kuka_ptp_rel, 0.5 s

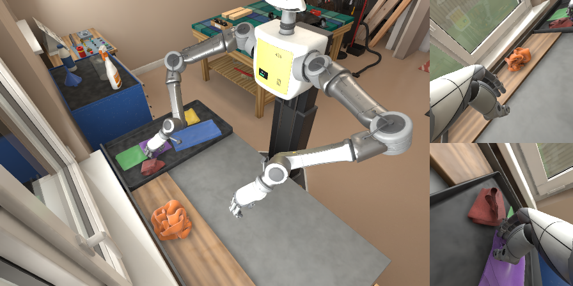R joints 68 43 -111 85 23 -57 93, 718 -272 22, 4 -38 -93, 100 1 4, 31, tips 15 26 134, 24 71 135, 6 75 135, -11 70 131. L joints 55 84 -77 117 52 -35 46, 616 375 202, 0 0 -100, -94 33 0, 30, tips 15 -28 135, 24 -74 136, 6 -74 135, -11 -74 132. Torso joints 794. Base. Camera 943 739 1061, -37 -59 -72, -81 59 -7

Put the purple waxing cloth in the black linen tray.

R: PTP_REL {A1 -0.35, A2 1.28, A3 0.22, A4 3.16, A5 -1.28, A6 -1.94, A7 0.95}
R: GRIP(103.7)
R: SET_thumb({thumb_x -6.3, thumb_y -36.2, thumb_z -1.4})
R: SET_index({index_x 0.8, index_y 46.4, index_z -4.3})
R: SET_middle({middle_x 0.1, middle_y 35.9, middle_z -0.6})
R: SET_ring({ring_x 0.0, ring_y 42.2, ring_z -1.2})
L: PTP_REL {A1 -0.04, A2 0.07, A3 0.01, A4 0.06, A5 -0.04, A6 0.04, A7 0.03}
